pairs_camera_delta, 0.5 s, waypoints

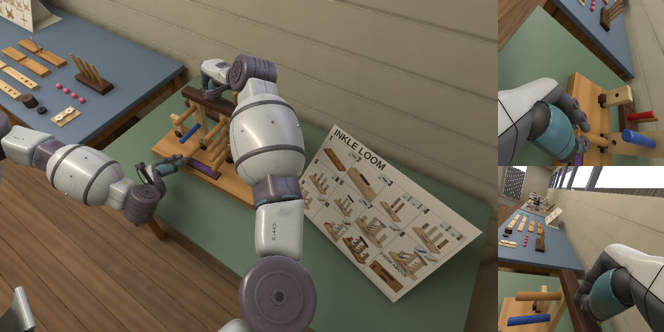R -118 -206 841, -27 39 88, -42 -87 26, 0, tips 15 62 148, 26 66 156, 9 56 79. L -236 -17 981, 65 -43 63, 71 7 -70, 7, tips 21 -44 153, 33 -69 154, 9 -74 154. Base. Camera 1637, -3 -59 -81

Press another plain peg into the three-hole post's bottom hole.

R: position x=+1 y=+8 z=+21 rotation rx=-0.9 ry=+0.2 rz=-0.2 thumb thumb_x=+10 thumb_y=+15 thumb_z=-6 index index_x=+4 index_y=-30 index_z=-14 middle middle_x=+0 middle_y=+0 middle_z=+0 | L: position x=+7 y=-9 z=+9 rotation rx=+1.3 ry=-1.3 rz=-1.8 grip=-7 thumb thumb_x=-1 thumb_y=-10 thumb_z=-3 index index_x=+0 index_y=+1 index_z=-1 middle middle_x=-1 middle_y=+8 middle_z=-4 | base forward=+0 left=+0 turn_left=+0.0
